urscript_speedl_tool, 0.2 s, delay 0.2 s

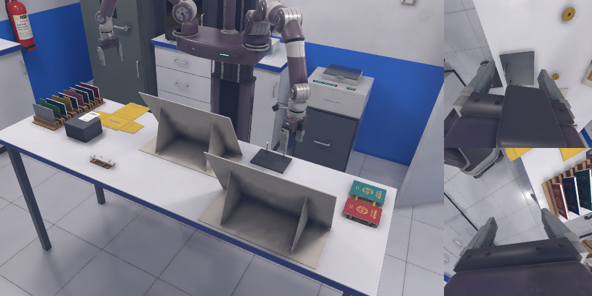R -566 715 1863, 7 100 -7, -70 0 -71, 94. L 306 788 1216, 0 100 0, -72 0 -69, 94. Base. Camera 915, 2 56 83, 100 -3 0

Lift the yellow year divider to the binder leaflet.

speedl(in_tool([0.007, -0.010, -0.006, -0.01, -0.01, 0.00]), a=5) # right
rq_move(0) # right
speedl(in_tool([0.006, -0.009, 0.002, -0.01, 0.00, 0.00]), a=5) # left
rq_move(0) # left
set_base([0.023, -0.036, 0.06])
